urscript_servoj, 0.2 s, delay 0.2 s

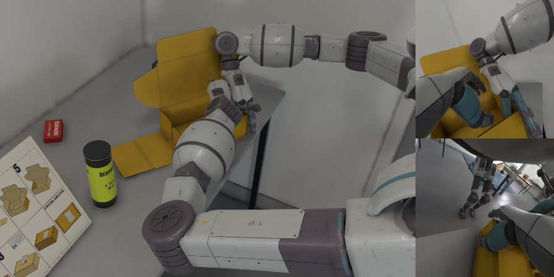R joints 82 56 -65 78 -75 101 65, 657 -421 859, 2 -2 -100, -72 70 -3, 24, tips 32 62 148, 34 157 140, 6 56 143. L joints 88 12 -85 93 23 -32 63, 690 -352 935, 13 -52 -84, -66 59 -47, 62, tips 23 -22 153, 30 -104 154, 6 -105 154. Torso joints 472. Base. Camera 204 752 1810, 33 -68 -65, -88 -47 4
servoj([1.4360, 0.9736, -1.1271, 1.3584, -1.3104, 1.7601, 1.1299]) # right
rq_move(204) # right
set_thumb([0.032, 0.062, 0.148]) # right
set_index([0.034, 0.157, 0.140]) # right
set_middle([0.006, 0.056, 0.143]) # right
servoj([1.5371, 0.2099, -1.4839, 1.6293, 0.3990, -0.5664, 1.1033]) # left
rq_move(122) # left
set_thumb([0.023, -0.022, 0.153]) # left
set_index([0.030, -0.104, 0.154]) # left
set_middle([0.006, -0.105, 0.154]) # left
set_torso([0.472])
set_base([0.000, 0.000, 0.0000])

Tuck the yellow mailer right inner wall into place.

servoj([1.4345, 0.9707, -1.1314, 1.3569, -1.3179, 1.7592, 1.1273]) # right
rq_move(237) # right
set_thumb([0.023, 0.067, 0.145]) # right
set_middle([0.007, 0.052, 0.141]) # right
servoj([1.5106, 0.2126, -1.4651, 1.6333, 0.3529, -0.5568, 1.1102]) # left
rq_move(99) # left
set_thumb([0.021, -0.012, 0.153]) # left
set_base([0.000, 0.000, 0.0007])
